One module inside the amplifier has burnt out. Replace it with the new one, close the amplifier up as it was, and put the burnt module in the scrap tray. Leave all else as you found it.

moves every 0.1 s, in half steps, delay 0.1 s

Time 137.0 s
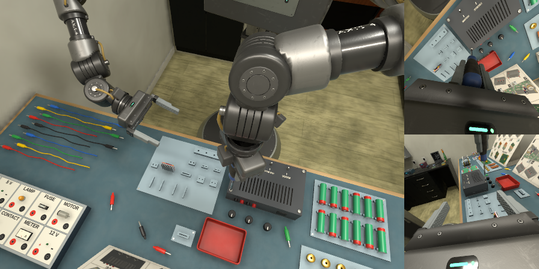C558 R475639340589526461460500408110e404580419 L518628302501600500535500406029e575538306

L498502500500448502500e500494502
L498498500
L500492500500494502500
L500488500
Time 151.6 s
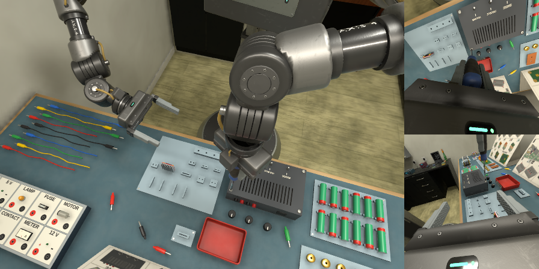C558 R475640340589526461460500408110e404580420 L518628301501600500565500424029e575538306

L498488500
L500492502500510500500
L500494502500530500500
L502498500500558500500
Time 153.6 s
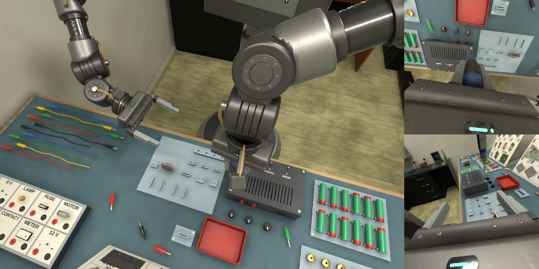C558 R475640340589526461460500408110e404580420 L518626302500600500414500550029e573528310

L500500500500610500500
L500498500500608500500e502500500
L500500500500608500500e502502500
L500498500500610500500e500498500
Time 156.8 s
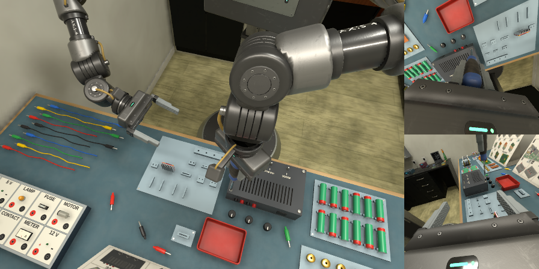C558 R475640340589526461460500408110e404580420 L518628301501600500433500575029e575538306

L500504502500390502500e502502498
L498504500500388500500e500502498
L498504500502388502500e502508498
L498504500500388502500e500502500
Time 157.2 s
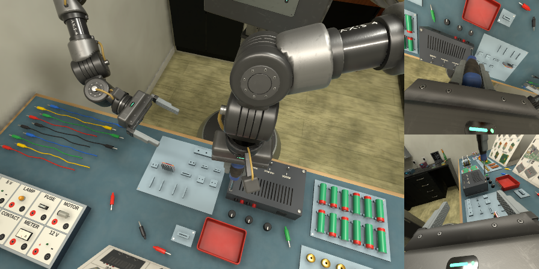C558 R475639340589526461460500408110e404580420 L518628301501600500400501509029e576538306

L498504500500388502500e502502498
L498504500500392500500e498500500
L498504500500412500500e500498502
L498504500500434502500e502498500
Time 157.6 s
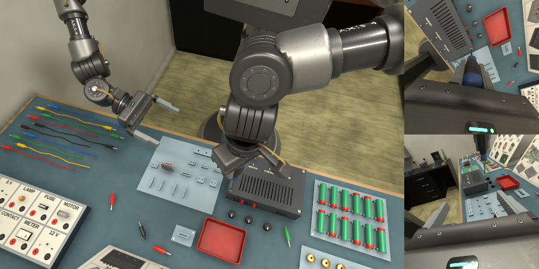C558 R475640340589526461460500408110e404580419 L518628301501600500420500440029e575538306

L500498498500464502500
L500494498
L500490498
L500488500
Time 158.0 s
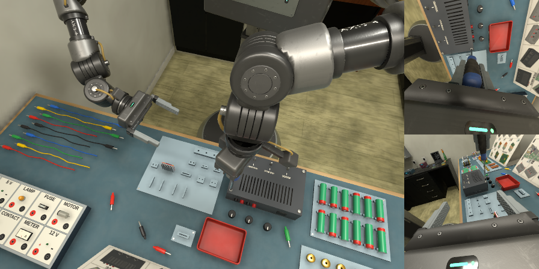C558 R475640340589526461460500408110e404580420 L518628301500600500435500424029e576537306

hold
hold
hold
hold
L500494500500506500500
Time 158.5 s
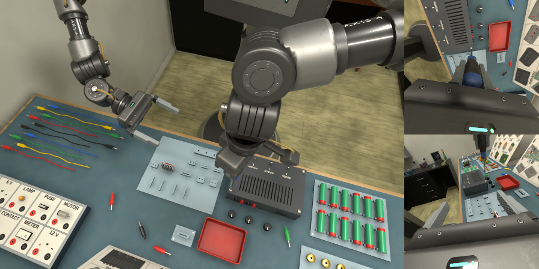C558 R475640340589526461460500408110e404580420 L518626301500600500435500424029e576537306

L500488502500514500500
L502482502500526500500
L504480500500534500500
L512482497500538500500
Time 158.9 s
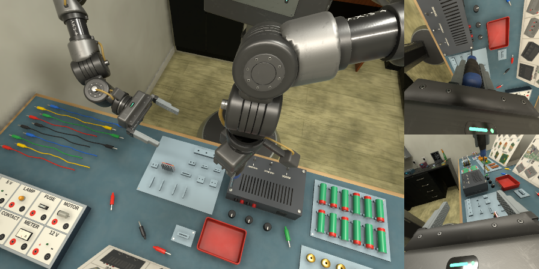C558 R475640340589526461460500408110e404580420 L518625301500600500429500430029e576535307

L521488494500538500500
L525492493500538500500
L527496493500538500500
L527498493500538500500
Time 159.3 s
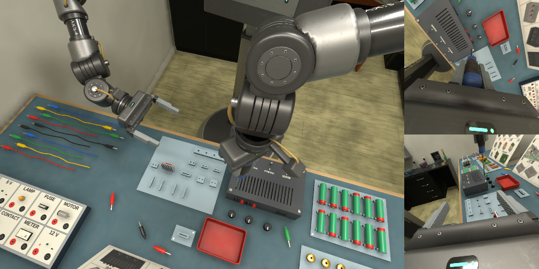C558 R475640340589526461460500408110e404580420 L522622300500600500411500454029e580532307

L527500489500538500500
L527500491500538500500e520486502
L527498491500538500500
L527498493500538500500
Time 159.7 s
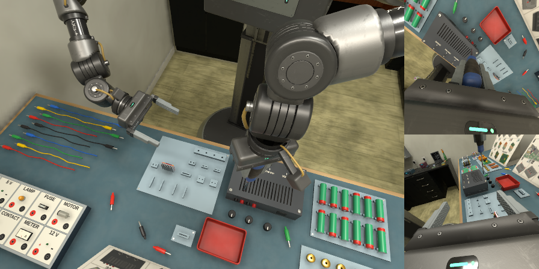C558 R475640339589526461460500408110e404580420 L528622298500600500402500479029e584530306

L525498493500538500500
L527502493500538500500
L527502491500538500500
L527502491500540500500
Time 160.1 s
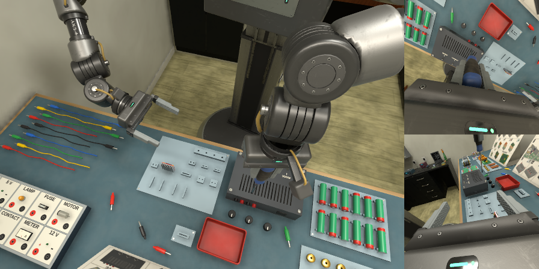C558 R475640340589526461460500408110e404580420 L533622297500600500400500505029e589529306

L527500489500540500500
L527498491500538500500
L527498491500538500500
L527498493500538500500
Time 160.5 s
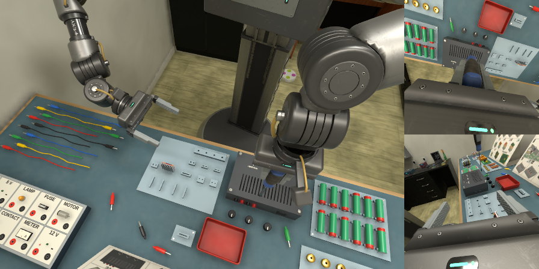C558 R475640340589526461460500408110e404580420 L538622295500600500405500532029e593528306

L525498493500538500500
L525498493500538500500e523506497
L527498491500536500500e525508495
L529498493500538500500
